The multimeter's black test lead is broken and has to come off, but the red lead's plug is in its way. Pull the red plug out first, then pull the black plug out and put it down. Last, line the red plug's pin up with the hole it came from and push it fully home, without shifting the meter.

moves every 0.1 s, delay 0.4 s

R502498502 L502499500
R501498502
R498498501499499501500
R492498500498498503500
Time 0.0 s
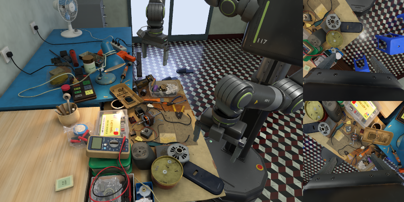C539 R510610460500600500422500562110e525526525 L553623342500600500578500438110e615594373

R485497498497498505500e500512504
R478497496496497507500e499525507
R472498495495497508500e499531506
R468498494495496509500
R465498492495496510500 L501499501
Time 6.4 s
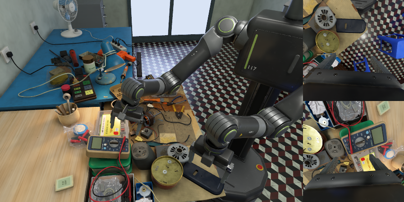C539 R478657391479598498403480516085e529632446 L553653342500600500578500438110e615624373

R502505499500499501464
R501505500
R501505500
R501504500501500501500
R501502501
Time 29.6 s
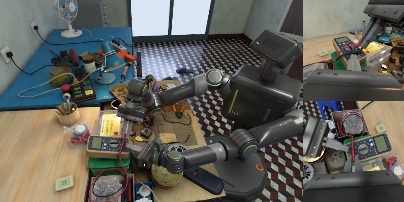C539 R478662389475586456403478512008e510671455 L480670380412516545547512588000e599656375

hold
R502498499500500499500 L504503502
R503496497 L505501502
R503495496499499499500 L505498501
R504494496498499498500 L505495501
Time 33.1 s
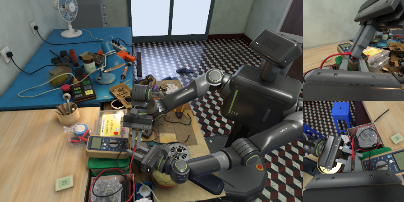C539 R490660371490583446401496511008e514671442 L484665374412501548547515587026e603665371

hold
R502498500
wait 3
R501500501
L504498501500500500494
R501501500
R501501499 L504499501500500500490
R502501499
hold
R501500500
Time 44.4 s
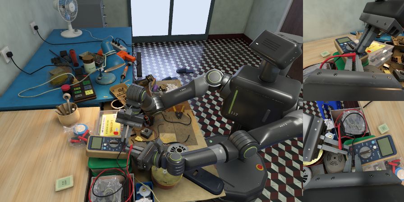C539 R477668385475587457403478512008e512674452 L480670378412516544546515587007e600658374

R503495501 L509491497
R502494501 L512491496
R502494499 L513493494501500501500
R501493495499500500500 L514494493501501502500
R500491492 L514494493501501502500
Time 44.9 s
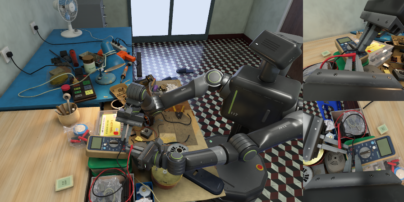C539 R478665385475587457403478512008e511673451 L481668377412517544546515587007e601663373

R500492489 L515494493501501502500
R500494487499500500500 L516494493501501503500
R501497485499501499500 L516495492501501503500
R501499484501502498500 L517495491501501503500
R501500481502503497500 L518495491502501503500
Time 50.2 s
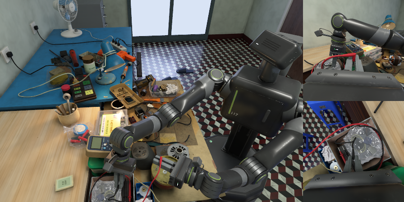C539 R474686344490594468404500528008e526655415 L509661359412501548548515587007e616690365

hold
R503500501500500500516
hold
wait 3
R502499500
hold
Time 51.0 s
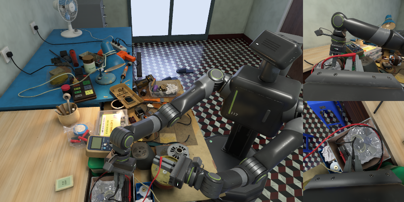C539 R475685344490594468404500528008e526655415 L509661359412501548547515587007e616690365

hold
hold
hold
hold
R502496502
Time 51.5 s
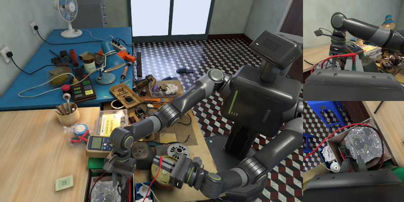C539 R475685344490594468404500528024e527655414 L509661359412501548547515587007e616690365

R502492503
R502489504500500500500
R503488504
R503488503
R503487503
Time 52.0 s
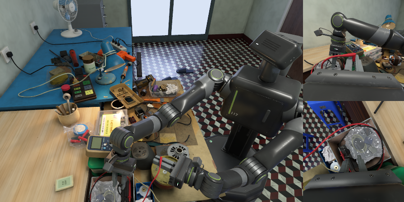C539 R475685344491594468404500528024e526655415 L509662359412501548548515587007e616690365

R503488503
R503490503
R502494502
R502497501
hold
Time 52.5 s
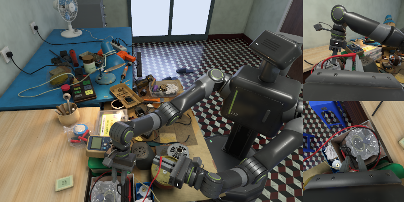C539 R475678345491594468404500528024e526652415 L509661359412501548548515587007e616690365

hold
hold
hold
R503499502
hold
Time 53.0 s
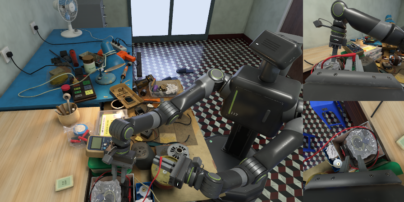C539 R475677346491594468404500528024e526652415 L509662359412501548548515587007e616690365

hold
R503495503500500500496
R504490504499499501500
R504487505498498501500
R504487506498498501500
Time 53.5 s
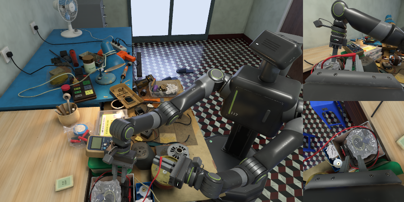C539 R475677346491594468404500528024e525652415 L509662359412501548548515587007e616690365

R504486507497498501500
R505485508497498501500 L501499501
R506484510497498501500 L498500502
R507485510497498501500 L495501504
R506486511497498501500 L492502506
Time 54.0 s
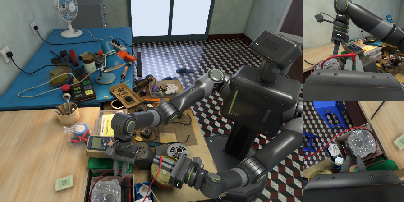C539 R477671348490593464403499525020e524654418 L509662359412501548548515587007e616690365

R507487511497498501500 L491501507
R508489512497497501500 L490501508
R508489513497497501500 L489502508
R509490514497497501500 L488501508
R510491514497497501500 L487501509
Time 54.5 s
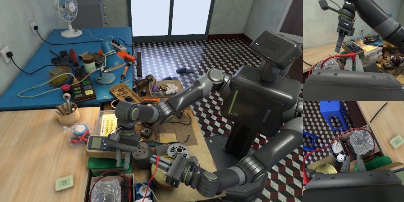C539 R480663354489590458402498522020e521658423 L505663361412501548548515587007e614688366

R511492514497498501500 L487501509
R512493514497498501500 L487501509
R511494514497497501500 L487500509
R510495514497497501500 L488500510
R509496514497498501500 L489499510
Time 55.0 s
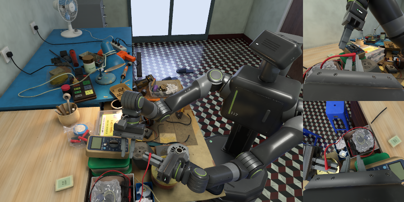C539 R484658361489587452401497517020e517663430 L497664366412501548548515587007e610683368

R509496513497498501500 L489499510
R509497512 L490499509
R508498509499499500500 L492499507
R505499505499499500500 L494499506
L495499505
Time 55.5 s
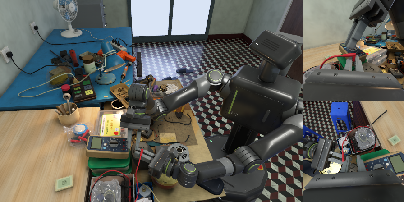C539 R489656369489584447401496513020e514667438 L489665371412501548548515587007e606675370

L499499504
hold
hold
hold
hold
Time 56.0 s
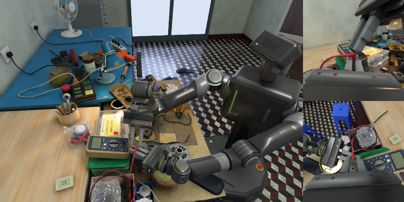C539 R491656371490583446401496512020e513668441 L485665374412501548548515587007e603667371

hold
R500498500 L505498502
hold
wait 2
R502501500500500500497
R502503499
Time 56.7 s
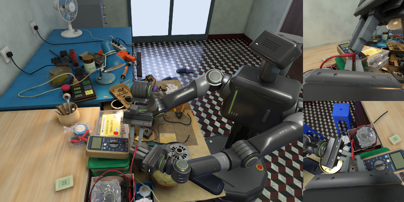C539 R490656371490583446401496512020e513668441 L485665374412501548547516587007e603669371

R502505499
R502506499
R502506499
R502505499
R502504499
R502504500
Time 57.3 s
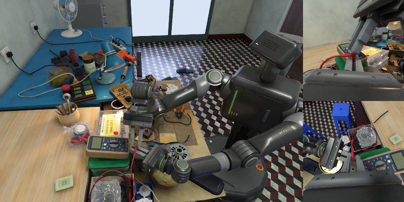C539 R491658371490583446401496512017e514670441 L485665374412501548548515587007e603669371

hold
hold
R501499500
hold
R501499500500500500483
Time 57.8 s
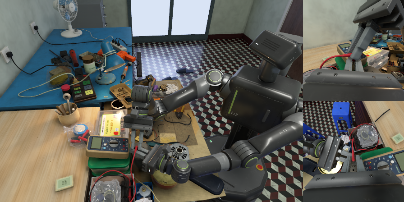C539 R491661370490583446401496512017e514672441 L485665374412501548548515587007e603669371

hold
R502499501
hold
hold
hold
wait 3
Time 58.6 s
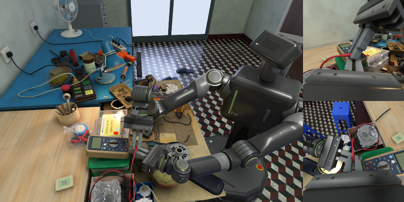C539 R491661370490583446401496512008e514672441 L485665374412501548548515587007e603669371

hold
hold
hold
L504499501500500500519
hold
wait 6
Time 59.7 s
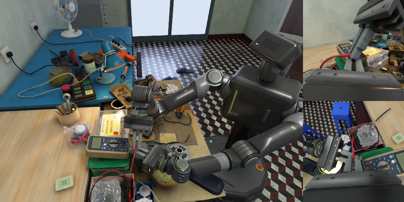C539 R491661370490583446401496512008e514672441 L485665374412502548548515587024e603669371

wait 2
R501498501
R499496502 L504498500
R497495503 L505498500
R496496503 L506499500
R496497504 L506499501
R495498504 L505499500
R494498505 L505498500
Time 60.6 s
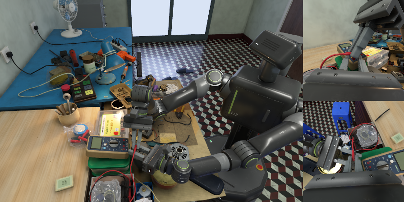C539 R490660371490583446401496512008e514671442 L486665374412502548548515587026e604670371

R493499505 L506498500
R493499506500500501500 L507498500
R494500508 L506499500
R495500509501500501500 L505499499
R495500509
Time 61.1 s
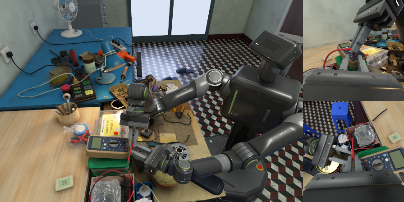C539 R486659373490583446401496512008e512670445 L487665373412502548548515587026e605673371

R495500509501500502500 L504499500
R495500510502501503500
R495499511503501503500
R495500511503500504500
R496500510502500504500
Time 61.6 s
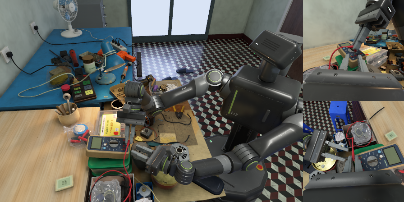C539 R482660378489584447401494511008e511669449 L488665373412502548548515587026e606675371

R497500509502501503500
R497499509503501503500
R497500509503500504500
R498501508502500504500
R499503507502501503500
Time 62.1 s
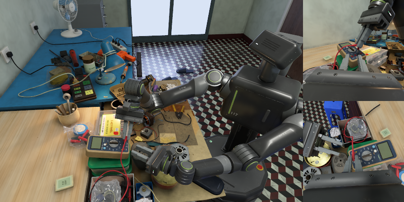C539 R479660383483585451402487512008e510669452 L489665373412502548548515587026e606675371

R499503506502501503500
R500503505502500503500
R501502504502500502500
R501501502
hold
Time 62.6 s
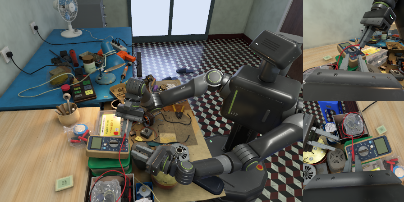C539 R478662388477586455403480512008e510670454 L489665373412502548548515587026e606675371

hold
R501499500
hold
hold
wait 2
L502498501
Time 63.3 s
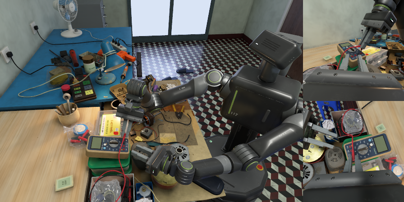C539 R477663388475587457403478512008e510671455 L489665373412502548548515587026e606675371

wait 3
R502500500
R502501500
R502501500
R501501500
R501501500
hold
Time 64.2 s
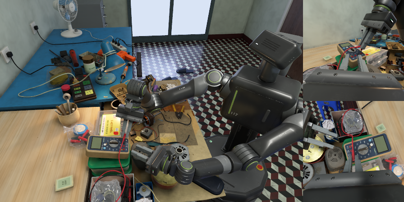C539 R477664388475587457403478512008e510671455 L488665373412502548548515587026e605675371

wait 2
R501499501
R501500501
hold
R501500500
R501500500
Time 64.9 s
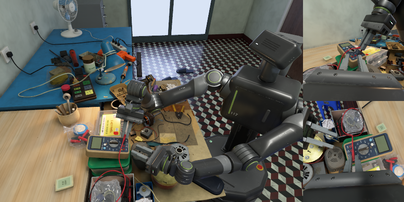C539 R477664388475587457403478512008e510672455 L488665373412502548548515587026e605675371

R501501500
R501501500
R501501500
R501501500
R501501500
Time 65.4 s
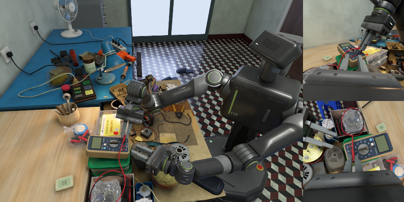C539 R477665388475587457403478512008e510672455 L488665373412502548548515587026e605675371

R501501500
R501501501
R501501501
R501501500
R501501500
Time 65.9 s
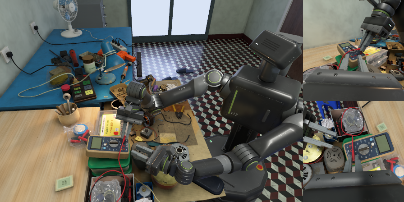C539 R477666388475587457403478512008e511673456 L488665373412502548548515587026e605675371

hold
R501499500
R501500500
hold
hold
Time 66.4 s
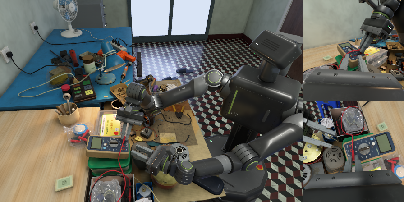C539 R477668388475587457403478512008e511674456 L488665373412502548548515587026e605675371

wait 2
R501499501
R501500501
hold
R501500500
hold
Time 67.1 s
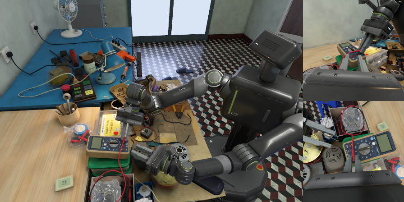C539 R477668388475587457403478512008e511674456 L488665373412502548548515587026e605675371

R501501500 L502499500
R501502500
hold
R500503500
hold
hold
